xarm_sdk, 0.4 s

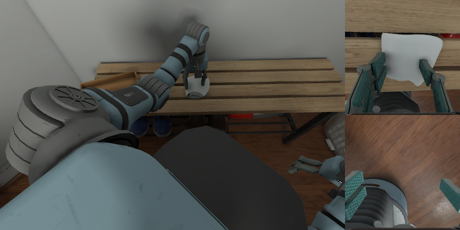R 454 -212 490, 0 0 -100, 0 -100 0, 120. L 499 322 511, 6 -4 -100, 72 -69 7, 59. Camera 82 48 1078, 36 35 -86, 69 -72 -1
right.set_servo_cartesian([454.5, -211.6, 489.7, 179.9, 0.2, 0.0])
right.set_gripper_position(850)
left.set_servo_cartesian([498.6, 322.0, 510.7, 175.9, -0.3, 46.6])
left.set_gripper_position(418)

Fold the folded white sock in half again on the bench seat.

right.set_servo_cartesian([454.4, -211.7, 489.8, 180.0, 0.1, 0.0])
left.set_servo_cartesian([502.7, 322.6, 546.0, 179.8, 0.0, 47.0])
left.set_gripper_position(425)
